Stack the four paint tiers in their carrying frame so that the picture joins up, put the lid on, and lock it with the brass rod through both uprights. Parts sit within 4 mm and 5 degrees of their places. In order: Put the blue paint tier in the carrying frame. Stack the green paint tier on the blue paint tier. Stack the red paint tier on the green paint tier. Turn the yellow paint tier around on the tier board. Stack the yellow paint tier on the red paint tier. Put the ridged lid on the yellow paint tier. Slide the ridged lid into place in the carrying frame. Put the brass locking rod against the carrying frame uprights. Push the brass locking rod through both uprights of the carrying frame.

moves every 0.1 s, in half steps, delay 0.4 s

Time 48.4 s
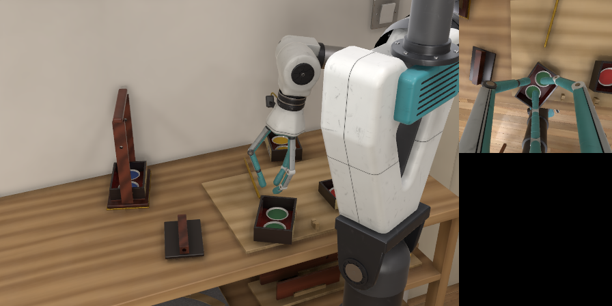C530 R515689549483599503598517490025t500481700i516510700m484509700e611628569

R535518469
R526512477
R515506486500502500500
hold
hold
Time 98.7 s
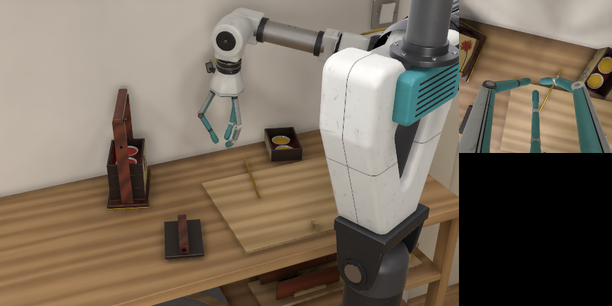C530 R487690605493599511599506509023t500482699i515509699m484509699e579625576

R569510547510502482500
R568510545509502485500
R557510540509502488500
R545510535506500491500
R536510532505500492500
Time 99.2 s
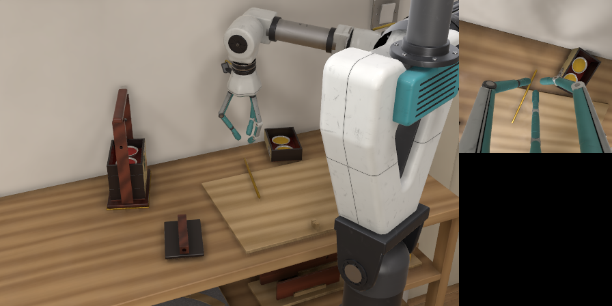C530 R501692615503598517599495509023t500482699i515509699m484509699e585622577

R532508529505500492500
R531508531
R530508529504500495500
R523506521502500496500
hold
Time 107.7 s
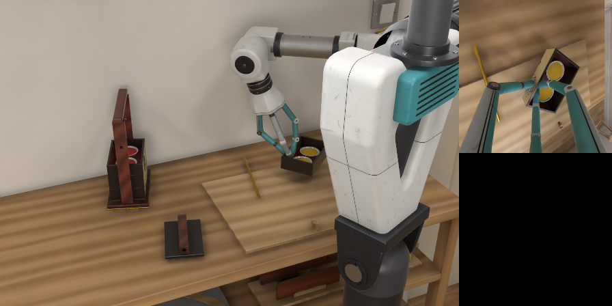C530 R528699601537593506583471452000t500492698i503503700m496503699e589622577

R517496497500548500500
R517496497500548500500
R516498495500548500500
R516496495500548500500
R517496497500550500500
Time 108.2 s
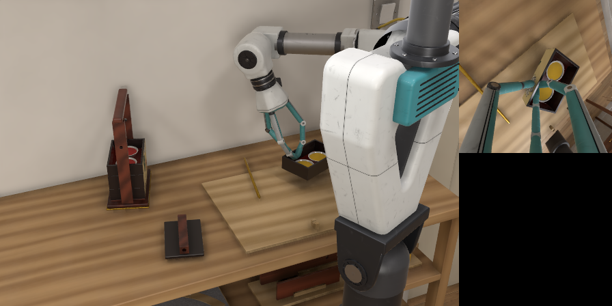C530 R531698599537593494562470428000t500492698i503503700m496503699e589619578

R517496497500550500500
R517496497500548500500
R518496498500548500500
R519496500500548500500
R518498503499548498500
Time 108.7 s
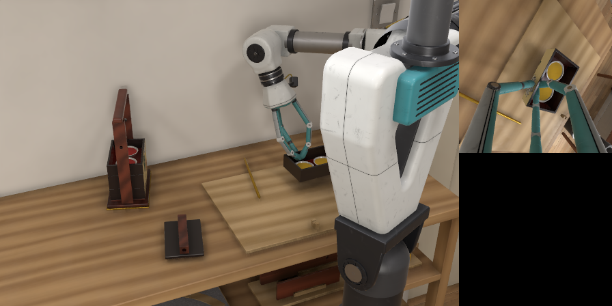C530 R534698598533593482535470411000t500492698i503503700m496503699e593619578

R517498504499548498500
R517498504500548500500
R518498503500548500500
R521496504500548500500
R519498505500550500500
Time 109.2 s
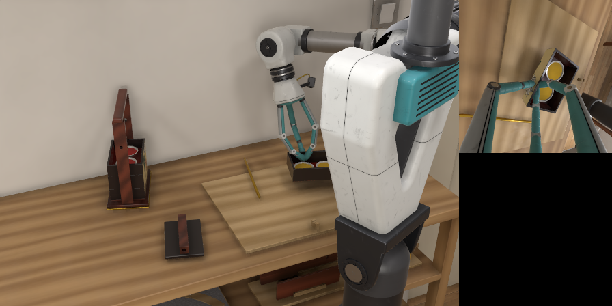C530 R537698598525593472504470405000t500492698i503504700m496503699e598619577

R519498505500550500500
R518498503500550500500
R519498500500548500500
R517496501500548500500
R518500498500546500500
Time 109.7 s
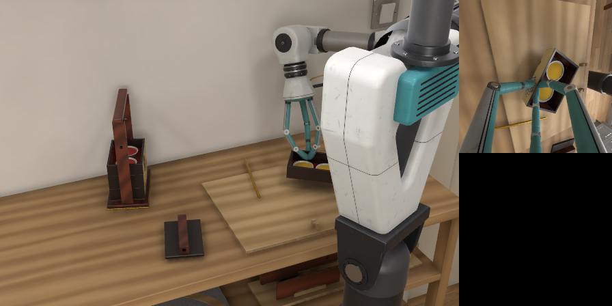C530 R541699599515593465473470409000t500492698i503504700m496503699e604619575

R515500498500546500500
R516502495500544500500
R515502493500544500500
R515502493500544500500
R514502492498544501500
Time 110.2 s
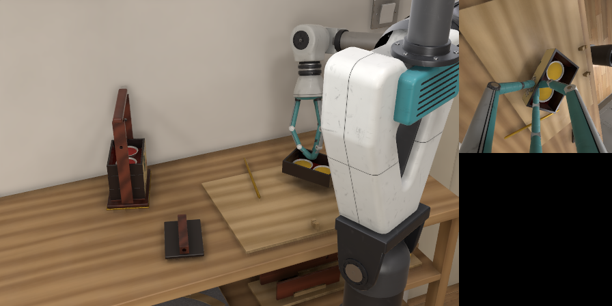C530 R543699599503593463444470422000t500492698i503504700m496503699e612618573

R514502492498544501500e541496482
R514502492498544501500
R514502492500544500500
R514502492500546500500
R514502492500546500500
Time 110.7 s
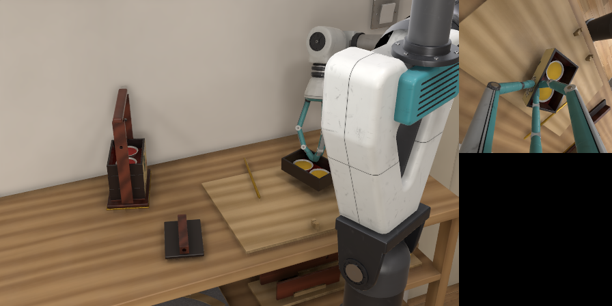C530 R546700599492593463424470443000t500492698i503504700m496503699e620616571

R513502490500544500500
R512506488500540500500
R507510489498538501500
R505514490498536501500
R504514488498534501500
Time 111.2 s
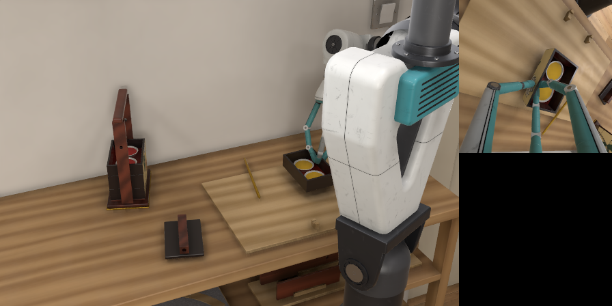C530 R548702598481593468410470469000t500492698i503504700m496503699e629613567

R504510491500524500500
hold
hold
hold
hold
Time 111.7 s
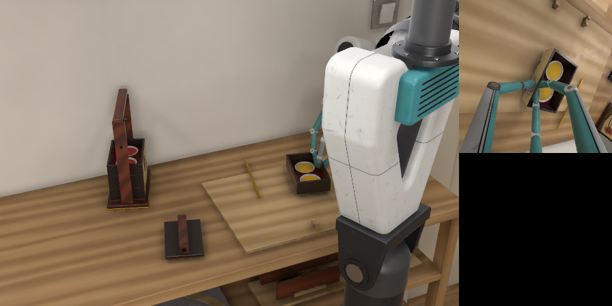C530 R548705596473592473405470493000t500492698i503504700m496503699e635609565

hold
R500498496
R498502497
R498506497
R498508497
R501510497
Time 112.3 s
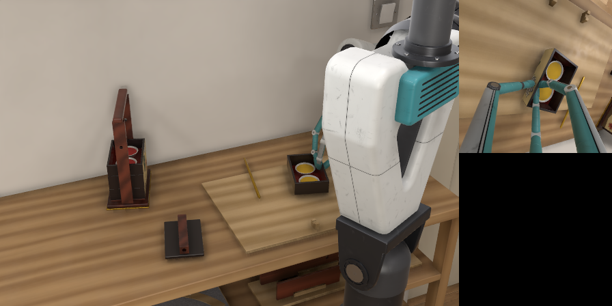C530 R549705596472593474405471496000t500492698i503504700m496503699e637608564

R501510497
R501508497
R501496497
hold
hold
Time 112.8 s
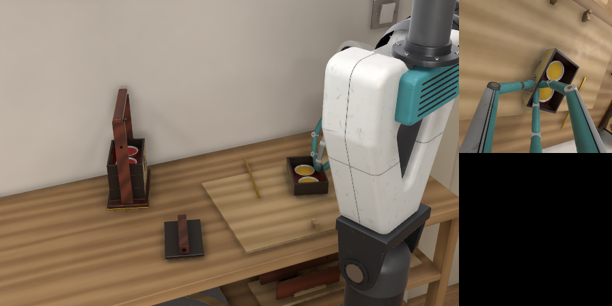C530 R548707596472593474405470496000t500492698i503504699m496503699e636609564

hold
R500496496
hold
Rt500519493i475484486m524485487
Rt500506498i491494496m509495496
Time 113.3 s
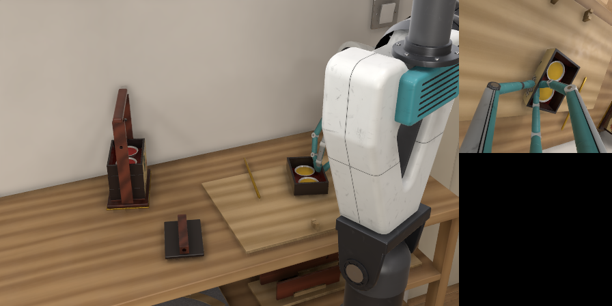C530 R549707596472593474405470496000t500492697i503504699m496504699e636609564

Rt500499500i501500500m499500500
Rt500499500i501500500m499500500
Rt500499500i502500500m499500500
Rt500498500i502500500m499500500
Rt500494500i506503499m494503499
Rt500490501i511505499m490504499
Rt500493501i509503499m492503500
Rt500498501i504501500
Rt500502501
Rt500503500
R501498497503502501500t500502500
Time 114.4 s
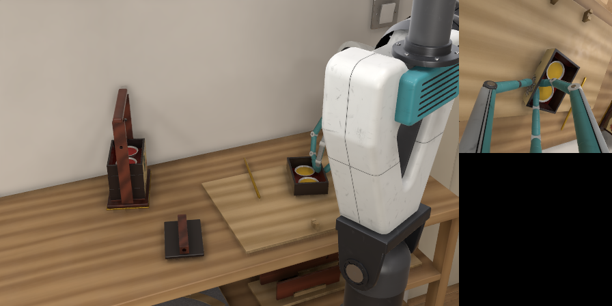C530 R548707596472593474405470496016t500483698i511508699m489508699e636609564

R499494491509502499500
R501492486515502498500
R500492481520502497500
R500492477518502498500
R498494478518502498500
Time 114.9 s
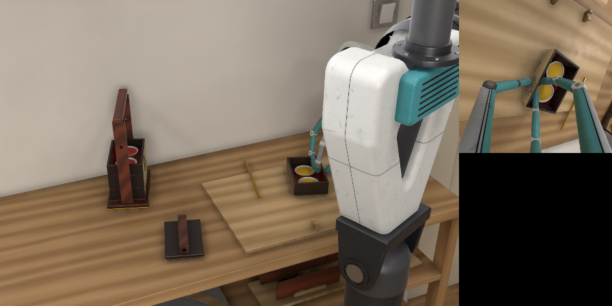C530 R548707596472593474405470496022t500483699i515509699m486509699e636609564

R499498479515502498500
R497498480515502498500
R499498479515502498500
R499496479516500499500
R499496479514500501500
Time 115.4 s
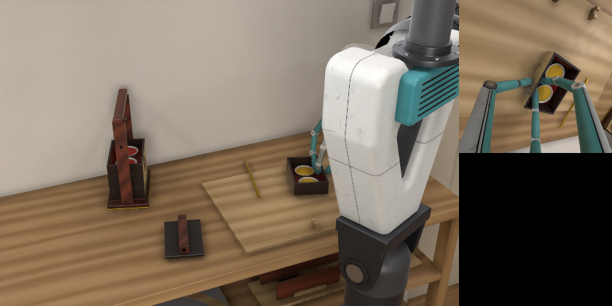C530 R549706594473595485404472494022t500483699i515509699m485509700e640603563

R498496482
R498496489506500499500
hold
hold
hold
